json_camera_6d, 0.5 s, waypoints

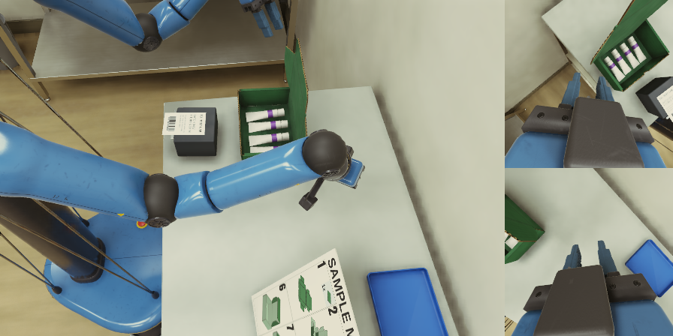R 200 17 872, 35 19 92, 84 37 -40, 34. L 56 -383 1089, 43 76 50, -69 63 -37, 32. Base. Camera 1827, 0 -52 -86
{"right": {"position": [0.200, 0.017, 0.872], "rotation": [0.411, -0.911, 0.031, 0.840, 0.365, -0.400], "gripper": 0.034}, "left": {"position": [0.056, -0.383, 1.089], "rotation": [0.587, 0.184, -0.788, -0.688, 0.627, -0.366], "gripper": 0.032}, "base": [0.000, 0.000, 0.000]}

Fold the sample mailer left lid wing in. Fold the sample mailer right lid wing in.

{"right": {"position": [0.144, -0.048, 0.872], "rotation": [0.120, -0.981, 0.154, 0.988, 0.103, -0.114], "gripper": 0.037}, "left": {"position": [0.078, -0.362, 1.097], "rotation": [0.393, 0.308, -0.866, -0.877, 0.410, -0.252], "gripper": 0.032}, "base": [0.000, 0.000, 0.000]}
